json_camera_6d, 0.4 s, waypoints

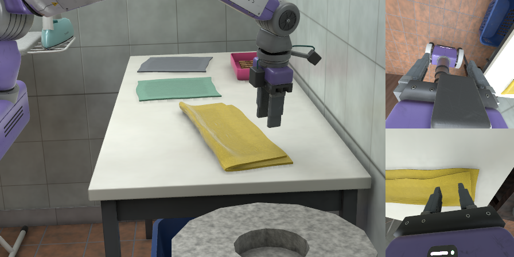R 164 -26 1351, -2 89 45, 35 43 -83, 41. L -546 -240 1602, 3 95 31, 100 -4 2, 94. Camera 1268, -3 -95 -31
{"right": {"position": [0.164, -0.026, 1.351], "rotation": [0.938, -0.140, 0.317, 0.346, 0.430, -0.834], "gripper": 0.041}, "left": {"position": [-0.546, -0.240, 1.602], "rotation": [-0.031, -0.310, 0.950, 0.999, -0.043, 0.019], "gripper": 0.094}}

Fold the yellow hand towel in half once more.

{"right": {"position": [0.175, 0.013, 1.320], "rotation": [0.925, -0.147, 0.350, 0.379, 0.421, -0.825], "gripper": 0.041}, "left": {"position": [-0.546, -0.240, 1.602], "rotation": [-0.031, -0.311, 0.950, 0.999, -0.043, 0.019], "gripper": 0.094}}
